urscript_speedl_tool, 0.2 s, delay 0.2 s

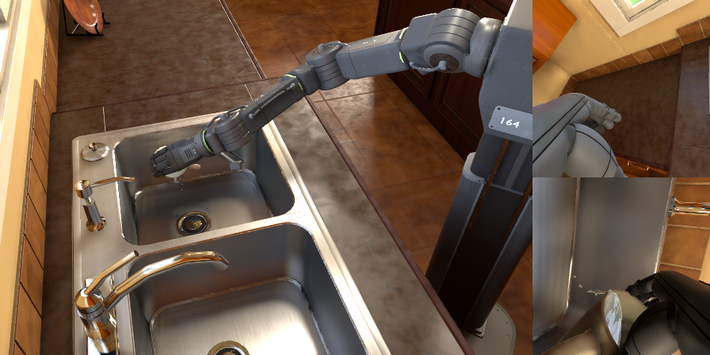R -229 791 892, -50 64 59, -75 2 -66, 77, tips 13 -4 105, 18 89 104, 4 82 106, -10 79 103, -23 81 89. L 313 356 360, 0 100 0, 48 0 88, 81, tips 13 10 103, 18 -89 104, 3 -90 105, -11 -90 102, -24 -88 86. Camera 943, 0 68 73, 100 0 0

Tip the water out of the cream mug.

speedl(in_tool([-0.045, 0.011, -0.023, 0.08, -0.58, -0.11]), a=5) # right
rq_move(60) # right
set_thumb([-0.008, 0.000, 0.000]) # right
set_index([0.000, 0.000, 0.000]) # right
set_middle([0.000, 0.000, 0.000]) # right
set_ring([0.000, 0.000, 0.000]) # right
set_little([0.000, 0.000, 0.000]) # right
speedl(in_tool([0.000, 0.000, 0.000, 0.00, 0.00, 0.00]), a=5) # left
rq_move(0) # left
set_thumb([0.000, 0.000, 0.000]) # left
set_index([0.000, 0.000, 0.000]) # left
set_middle([0.000, 0.000, 0.000]) # left
set_ring([0.000, 0.000, 0.000]) # left
set_little([0.000, 0.000, 0.000]) # left
